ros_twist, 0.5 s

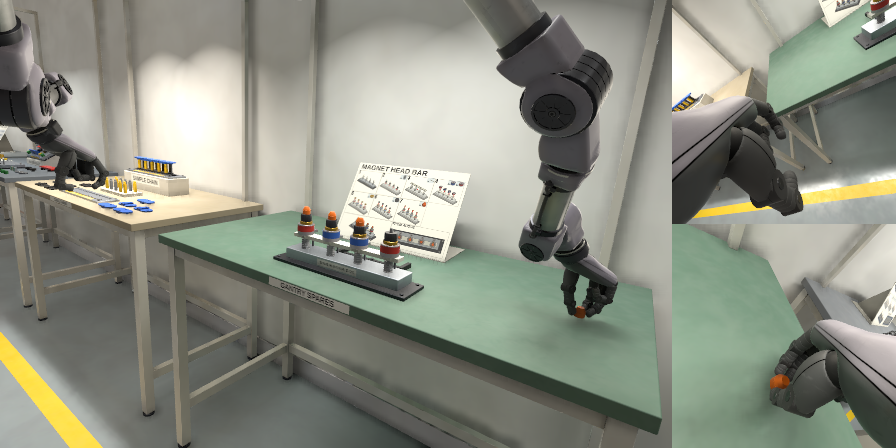R 57 -752 891, 0 -1 -100, -25 -97 1, 16, tips 15 31 124, 22 62 125, 5 62 125, -11 41 65, -27 38 59. L 627 249 1066, 0 0 -100, -74 68 0, 26, tips 16 -18 109, 23 -75 110, 5 -43 74, -11 -40 66, -27 -38 59. Base. Camera -463 45 1235, 90 -38 -23, -38 -93 5

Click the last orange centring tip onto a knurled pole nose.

right_twist: {linear: {x: 0.154, y: 0.169, z: 0.130}, angular: {x: 0.00, y: 0.00, z: 0.00}}
right_gripper: {position: 0.000}
right_thumb: {thumb_x: 0.000, thumb_y: 0.005, thumb_z: -0.001}
right_index: {index_x: 0.000, index_y: -0.004, index_z: 0.000}
right_middle: {middle_x: 0.000, middle_y: -0.003, middle_z: 0.000}
right_ring: {ring_x: 0.000, ring_y: 0.000, ring_z: -0.005}
right_little: {little_x: 0.000, little_y: -0.002, little_z: -0.005}
left_twist: {linear: {x: 0.000, y: 0.000, z: 0.000}, angular: {x: 0.00, y: 0.00, z: 0.00}}
left_gripper: {position: 0.026}
left_thumb: {thumb_x: 0.000, thumb_y: 0.000, thumb_z: 0.000}
left_index: {index_x: 0.000, index_y: 0.000, index_z: 0.000}
left_middle: {middle_x: 0.000, middle_y: 0.000, middle_z: 0.000}
left_ring: {ring_x: 0.000, ring_y: 0.000, ring_z: 0.000}
left_little: {little_x: 0.000, little_y: 0.000, little_z: 0.000}
cmd_vel: {linear: {x: 0.000, y: 0.000}, angular: {z: 0.000}}
